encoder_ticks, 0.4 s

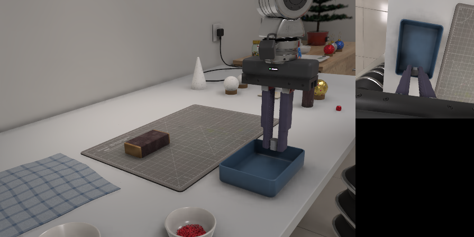R joints -9 28 112 0 40 -36, 526 81 46, 0 0 -100, 71 -70 0, 19. Camera 770 669 314, -9 -94 -32, -99 11 -5
1944,2367,3323,2046,2500,1638,19

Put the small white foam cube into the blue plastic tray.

1944,2399,3326,2046,2465,1638,33
